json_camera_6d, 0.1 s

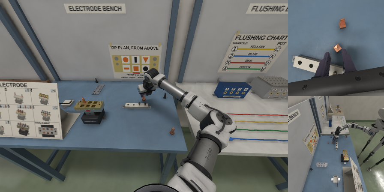R 3 -8 777, -17 45 88, 92 -25 31, 29. Base. Camera 549, 0 -78 -63
{"arm": {"position": [0.003, -0.008, 0.777], "rotation": [-0.358, -0.856, 0.373, 0.918, -0.251, 0.307], "gripper": 0.029}, "base": [0.000, 0.000, 0.000]}

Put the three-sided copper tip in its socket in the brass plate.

{"arm": {"position": [0.003, -0.008, 0.777], "rotation": [-0.366, -0.854, 0.371, 0.915, -0.256, 0.313], "gripper": 0.029}, "base": [0.000, 0.000, 0.000]}
